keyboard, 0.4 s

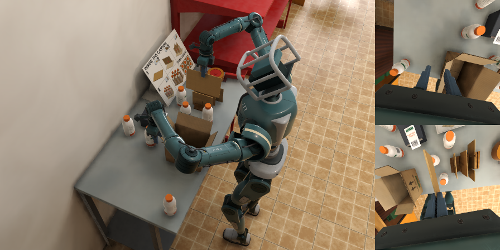R 71 1207 1313, -5 99 -12, 40 13 91, 2. L -154 1278 956, 0 100 0, 39 0 92, 33. Base. Camera 2432, -1 78 63, 100 1 0

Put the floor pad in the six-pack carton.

R> a25 r2 s75 k3 j1 x2
